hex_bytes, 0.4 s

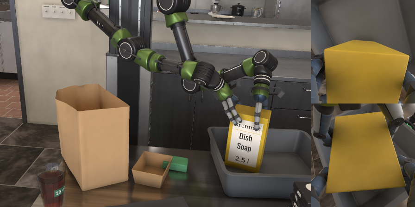R 366 504 1215, 61 74 -30, -44 0 -90, 117, tips 0 -68 145, 12 66 146, -12 67 147. L 435 512 1183, 10 99 -5, -44 0 -90, 117, tips 0 68 146, 12 -66 147, -12 -66 147. Camera 722, 2 36 93, 100 -5 0

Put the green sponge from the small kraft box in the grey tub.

7E78077E480080080014A8008008008008008008008008007E68127F680080080113F800800800800800800800800800
